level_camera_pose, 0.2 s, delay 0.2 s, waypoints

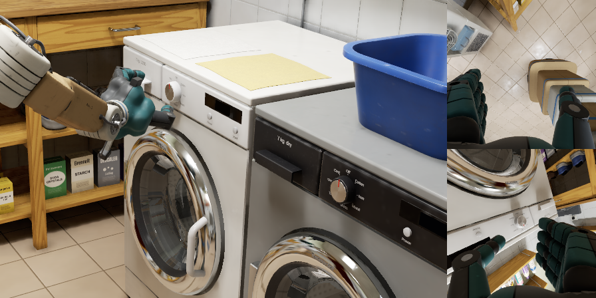R -149 555 1623, 27 16 95, -89 -34 31, 68, tips 0 -48 181, 43 45 184, 14 45 184, -14 45 184, -43 45 184. L -1105 510 1669, 0 100 0, 98 0 -18, 156, tips 0 97 180, 43 -93 183, 14 -93 183, -14 -93 183, -43 -93 183. Camera 1355, 2 38 93, 100 -5 0
R463639656527516595411466531068t500500500i500500500m500500500r500500500l500500500 L224627667500600500598500482156t500500500i500500500m500500500r500500500l500500500

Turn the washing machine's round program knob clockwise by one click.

R459642671551501586421460547067 L224628667500600500598500482156
